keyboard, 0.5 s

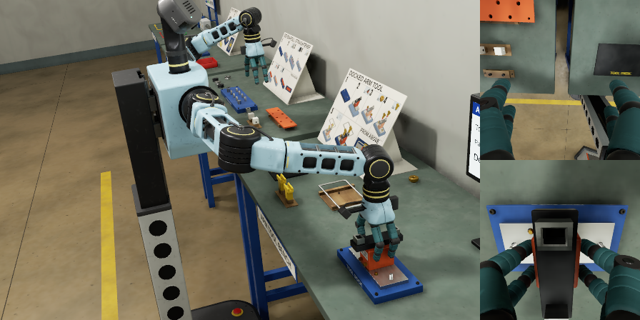R 242 732 1077, -1 100 1, -25 -1 97, 46, tips 19 -35 130, 19 28 131, -19 28 131, -19 -35 131. L 1 526 1983, 0 100 0, 26 0 -96, 112, tips 19 66 131, 19 -66 131, -19 -66 131, -19 66 131. Base. Camera 807, -5 40 92, 99 12 0

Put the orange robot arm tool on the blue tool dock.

R> r33 z23 thumb 0 -7 1 index 0 14 0 middle 0 14 0 ring 0 -8 0
